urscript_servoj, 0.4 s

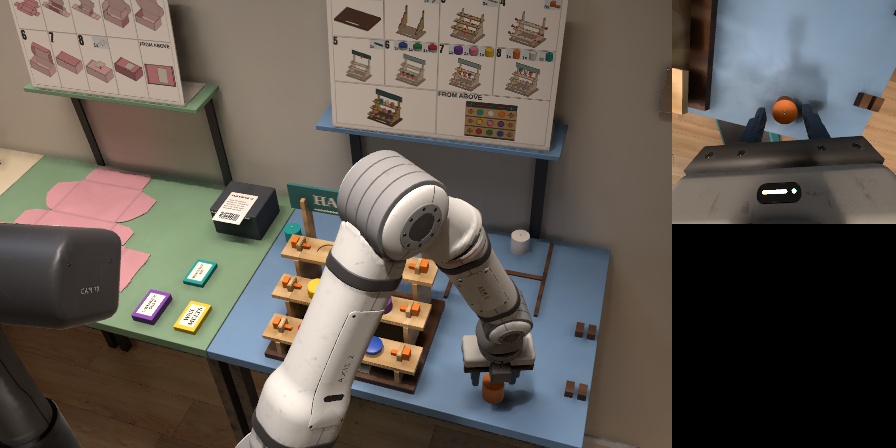R joints 57 26 129 30 20 -81, 321 -339 55, 21 -2 -98, -7 -100 0, 52. Torso joints 480. Base. Camera -417 -141 1090, 75 4 -66, -4 -99 -11
servoj([1.0030, 0.4527, 2.2579, 0.5245, 0.3459, -1.4205])
rq_move(135)
set_torso([0.480])
set_base([0.000, 0.000, 0.0000])

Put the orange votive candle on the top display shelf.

servoj([0.9999, 0.5127, 2.2549, 0.5894, 0.2959, -1.4979])
set_base([0.000, 0.000, -0.0002])
